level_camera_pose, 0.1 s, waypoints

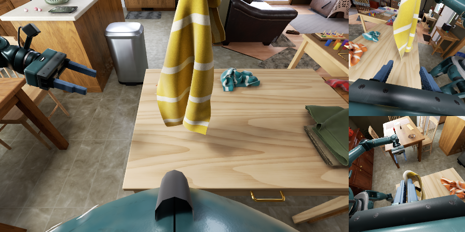R 64 42 406, -76 65 7, 9 0 100, 6. L -246 284 388, 91 42 0, 0 0 -100, 70. Base. Head 0 48. Camera 1419, 0 74 67, 100 0 0
R516510352424565507509500600006 L439571347591542500500500400070 B500500500 E500500

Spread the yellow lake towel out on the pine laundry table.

R516510351424565507509500600007 L438571347591542500500500400070 E504498
